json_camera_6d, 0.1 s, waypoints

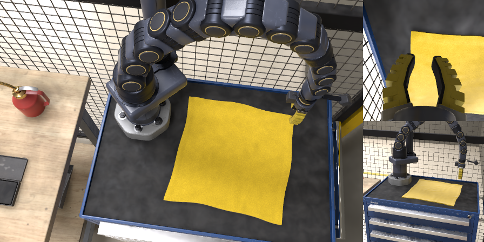R 317 -24 947, 1 37 93, -21 91 -36, 26. Camera 954, 0 -37 -93
{"arm": {"position": [0.317, -0.024, 0.947], "rotation": [0.978, 0.192, -0.084, -0.210, 0.908, -0.364], "gripper": 0.026}}

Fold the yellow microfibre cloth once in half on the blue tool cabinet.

{"arm": {"position": [0.319, -0.029, 0.952], "rotation": [0.978, 0.193, -0.082, -0.210, 0.909, -0.362], "gripper": 0.024}}
